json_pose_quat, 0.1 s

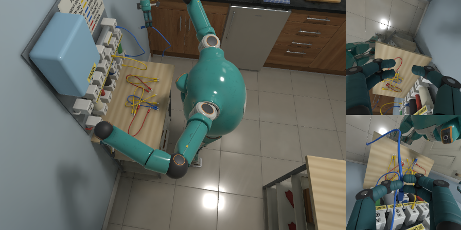R 399 -290 1234, -15 41 -90, -37 82 44, 0, tips 0 -10 130, 12 7 131, -12 5 131. L 413 408 1132, 5 -17 -98, 97 25 0, 30, tips 0 25 129, 12 -23 130, -12 -23 131. Base. Camera 95 749 2109, 7 -48 -88, -99 -15 0
{"right": {"position": [0.399, -0.290, 1.234], "rotation": [0.030, 0.202, -0.953, -0.223], "gripper": 0.000, "thumb": [0.000, -0.010, 0.130], "index": [0.012, 0.007, 0.131], "middle": [-0.012, 0.005, 0.131]}, "left": {"position": [0.413, 0.408, 1.132], "rotation": [0.070, 0.609, 0.789, -0.052], "gripper": 0.030, "thumb": [0.000, 0.025, 0.129], "index": [0.012, -0.023, 0.130], "middle": [-0.012, -0.023, 0.131]}, "base": [0.000, 0.000, 0.000]}

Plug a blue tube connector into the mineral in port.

{"right": {"position": [0.413, -0.294, 1.224], "rotation": [0.016, 0.158, -0.948, -0.275], "thumb": [0.000, -0.004, 0.126], "index": [0.012, 0.002, 0.128], "middle": [-0.012, 0.001, 0.129]}, "left": {"position": [0.414, 0.408, 1.132], "gripper": 0.031, "thumb": [0.000, 0.025, 0.130], "middle": [-0.012, -0.024, 0.131]}}
